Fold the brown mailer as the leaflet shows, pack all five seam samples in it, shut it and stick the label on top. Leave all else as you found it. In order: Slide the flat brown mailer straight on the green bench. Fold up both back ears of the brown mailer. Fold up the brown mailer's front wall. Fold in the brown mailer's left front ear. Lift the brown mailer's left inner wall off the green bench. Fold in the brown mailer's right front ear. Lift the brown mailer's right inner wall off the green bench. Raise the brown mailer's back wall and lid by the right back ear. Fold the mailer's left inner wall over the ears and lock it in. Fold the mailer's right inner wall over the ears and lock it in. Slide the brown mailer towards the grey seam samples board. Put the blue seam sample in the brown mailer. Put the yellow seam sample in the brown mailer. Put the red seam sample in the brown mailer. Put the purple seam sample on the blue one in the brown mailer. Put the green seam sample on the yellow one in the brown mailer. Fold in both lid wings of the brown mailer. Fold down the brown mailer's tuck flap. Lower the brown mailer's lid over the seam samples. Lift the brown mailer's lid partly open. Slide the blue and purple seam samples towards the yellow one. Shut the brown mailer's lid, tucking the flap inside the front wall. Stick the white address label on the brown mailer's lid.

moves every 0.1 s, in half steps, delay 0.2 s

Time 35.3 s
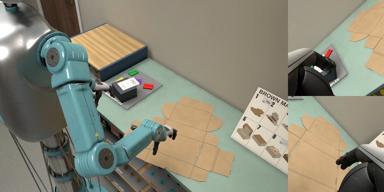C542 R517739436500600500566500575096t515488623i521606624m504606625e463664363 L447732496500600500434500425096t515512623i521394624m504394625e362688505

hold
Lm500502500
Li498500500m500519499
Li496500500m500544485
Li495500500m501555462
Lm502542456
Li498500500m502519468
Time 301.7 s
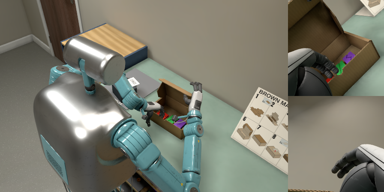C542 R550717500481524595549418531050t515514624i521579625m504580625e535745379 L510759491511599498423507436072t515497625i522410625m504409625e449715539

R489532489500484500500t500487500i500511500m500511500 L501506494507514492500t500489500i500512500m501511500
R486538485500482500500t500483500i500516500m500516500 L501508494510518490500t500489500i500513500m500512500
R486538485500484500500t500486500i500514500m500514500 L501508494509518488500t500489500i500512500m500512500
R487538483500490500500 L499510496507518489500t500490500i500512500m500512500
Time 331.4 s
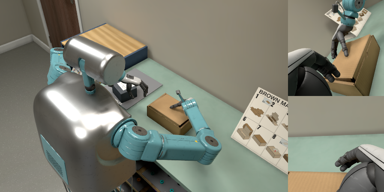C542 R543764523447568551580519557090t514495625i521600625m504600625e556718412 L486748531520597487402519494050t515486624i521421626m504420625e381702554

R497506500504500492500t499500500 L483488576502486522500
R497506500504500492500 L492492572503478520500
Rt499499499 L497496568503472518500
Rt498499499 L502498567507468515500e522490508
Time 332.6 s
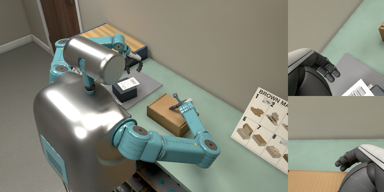C542 R543765523452569554581511558092t516493624i521600625m504600625e555720411 L480744575488599492417486447050t515486624i521421626m504420625e393697558

R500502500
L500502500
R501488502 L502526503495500506500
R501472502t496500500e508480501 L508558507490500513500
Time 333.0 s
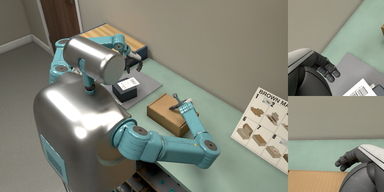C542 R543765523452569554581511558092t516493624i521600625m504600625e555720410 L480744575488599493416486447050t515486624i521421626m504420625e393697558

R503464498502500499500t499500501 L510572510489500516500
R505468491504498499500t502500501 L509568508493500513500
R508476478510496497500 L502556503496500508500
R510486467515492493500t502501500 L500544500
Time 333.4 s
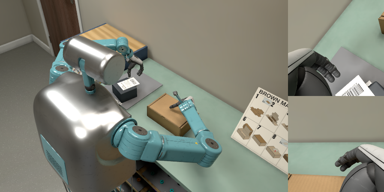C542 R544759523452569555581510558093t513492624i521600625m504600625e557717409 L481756576479597486418475448050t515486624i521421626m504420625e400701558

R511494459518490494500 L499526498
R512496460516492495500 L500510500500500500500
R508498474510494497500
R503498490
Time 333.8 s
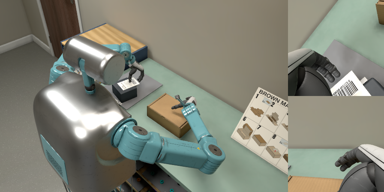C542 R546756515452565559578500563092t515494624i521600625m504600625e558718398 L481763576477596485419473448050t515486624i521421626m504420625e401704558

hold
hold
hold
hold
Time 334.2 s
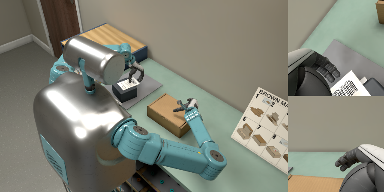C542 R547756513451563560576497565092t515493624i521600625m504600625e558718396 L481764576477596485419472448050t515486624i521421626m504420625e401704558

hold
R501500502
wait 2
R497502487503500500500t500503500i500498500m500498500 L495502496t501499500i500502500m500502500
R492502473504498499500t500508500i500492500m500492500 L491504495t501496500i500505500m500505500
R488500469504496499500t500513500i500488500m500488500 L491502495i500505500m500505500
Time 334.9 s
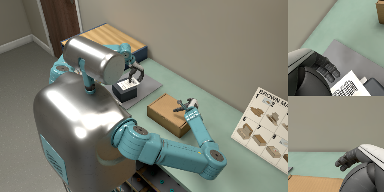C542 R547756513451563561576497565091t515494624i521600625m504600625e558718395 L481764576477596485419472448050t515486624i521421626m504420625e401704558

R490500470504496499500t500512500i500488500m500488500 L494500495t500496500i500506500m500505500
R490502470506496501500t500504500i500498500m500499500 L499496498t500496500i500506500m500505500
R490502470506496501500t500502500i500499500m500499500 L500494500t500496500i500506500m500505500
R491502469503496500500t500502500i500499500m500499500 L500490500t500496500i500506500m500505500
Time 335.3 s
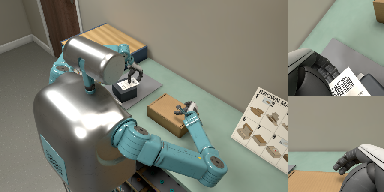C542 R544756506450561562574494567066t515507624i521587625m504588625e557719388 L479764575477596485419472448039t515481624i521428626m504427625e399704557

R490500470504496499500t500507500i500495500m500496500 L497490500t500496500i500506500m500505500
R488502471504496499500t500502500i500498500 L497490500t500496500i500506500m500505500
R490502470503496500500t500504500i500497500 L498490497t500495500i500506500m500505500
R490500470506496501500t500498500i501500500m500499500 L498488497t500495500i500506500m500505500
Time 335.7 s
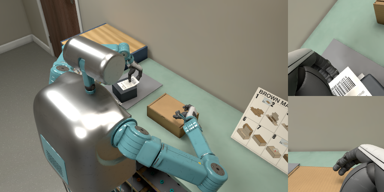C542 R542756499449559562573492568060t515510624i521585625m504586625e555719381 L479762575477596485419473448027t515476624i521435626m504433625e399703558

R491502469506496501500 L496490498t500495500i500506500m500505500
R490502470504496499500i500501500 L495492496t500495500i500507500m500506500
R490502470504496499500 L495494496t500495500i500507500m500506500
R490502470503496500500 L496496498t499495500i500507500m500506500
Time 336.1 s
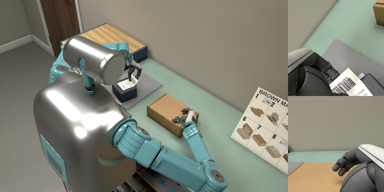C542 R540756493447557563571489570061t515509624i521585625m504586625e554719375 L478760575477596485419473448015t516471625i521442626m504439626e398702558

R489502473503496500500 L499496498t499495500m500506500
R494500482 L499498498t500495500m500506500
Lt500494500
Lt500494500
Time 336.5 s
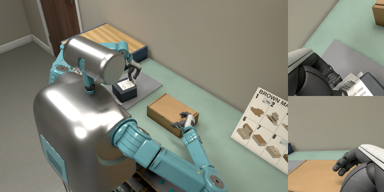C542 R538756487445556563569487571062t515509624i521585625m504586625e552718370 L478759574477596485419472448002t515465625i521449626m504447626e397702558

Lt500494500
Lt500496499i500505499m500502499
Lt501493497i500508497m501504498
Lt501490496i499510496m501506497
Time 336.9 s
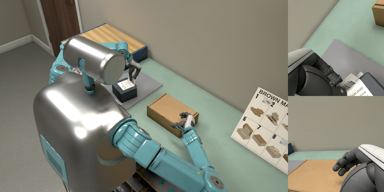C542 R538756487445556563569487571062t515509624i521585625m504586625e552718369 L478759574477596485419473448000t515461625i521449626m504448626e397702558

Lm501504498
Lt501488496i499506498m500502499
Lt501488496i500505498
hold
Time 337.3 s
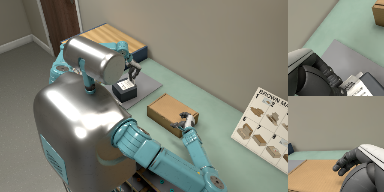C542 R538757487445556563569487571062t515509624i521585625m504586625e552718369 L478759574477596485419472448000t515463625i521452625m505451625e397702558

hold
L495486496502500496500
L487472493505500491500
L481460489507500489500
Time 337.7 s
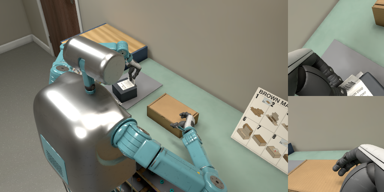C542 R538757487445556563569487571062t515509624i521585625m504586625e552718370 L477758574478596486419474448000t515462625i521452625m504451625e396701558

L477456487507500489500e459476496
L475446484507500489500
L470438480507500489500
L466424479507500487500
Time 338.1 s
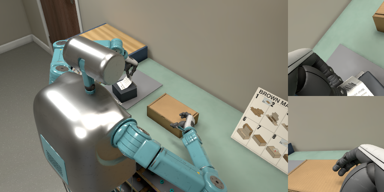C542 R538757487445556563569487571062t515509624i521585625m504586625e552718369 L473748571486599491417484447000t515463625i521453625m504450625e386697556

L464420477506500488500
L478448484505500494500
L494484495502500499500
hold
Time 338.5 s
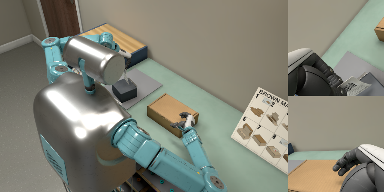C542 R537756487445556563569487571062t515509624i521585625m504586625e552718369 L466734567494600497416493446000t515463625i521453625m504450625e376692554

Lt502488496i499503499
L506500495
L532500470497494502500
L564502443496486505500
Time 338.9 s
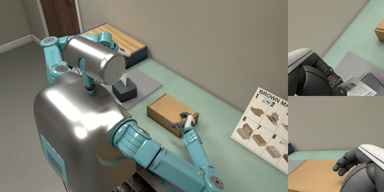C542 R538756487445556563569487571062t515509624i521585625m504586625e552718369 L467734567494600496416493446000t515462625i521452625m504450625e377692554

L581502432496484505500i499506498e606510526
R500500500 L582502429495484506500e612506520
L579502429495484506500e615506512
R498500501 L580502427496484505500e618506502
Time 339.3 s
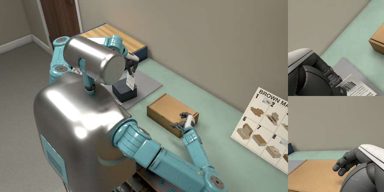C542 R538756487445556563569487571062t515509624i521585625m504586625e552718370 L482734553491599492423488438000t515462624i521451625m504450625e397694559

L580502427496486505500e618504492
L580502427496490505500e615502482
L578504427495494504500e610500473
L576504426494496505500
